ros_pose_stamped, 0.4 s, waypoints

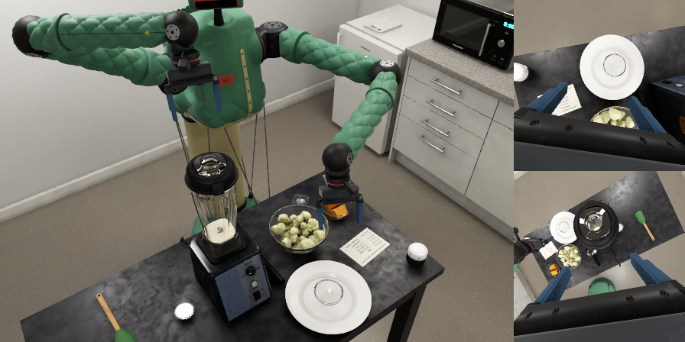R 664 -401 611, 32 -8 -94, -25 -97 0, 108. L 931 -103 228, 38 -18 -91, -42 -91 0, 110. Camera 1597 -788 1267, -65 39 -66, 54 84 -4
right_pose: {position: {x: 0.6636, y: -0.4014, z: 0.6115}, orientation: {x: 0.978, y: -0.126, z: 0.166, w: 0.022}}
right_gripper: {position: 0.1080}
left_pose: {position: {x: 0.9312, y: -0.1028, z: 0.2280}, orientation: {x: 0.953, y: -0.212, z: 0.211, w: 0.048}}
left_gripper: {position: 0.1098}

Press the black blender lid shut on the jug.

right_pose: {position: {x: 0.6541, y: -0.3990, z: 0.6136}, orientation: {x: 0.978, y: -0.127, z: 0.163, w: 0.022}}
left_pose: {position: {x: 0.9314, y: -0.1027, z: 0.2276}, orientation: {x: 0.953, y: -0.212, z: 0.211, w: 0.048}}
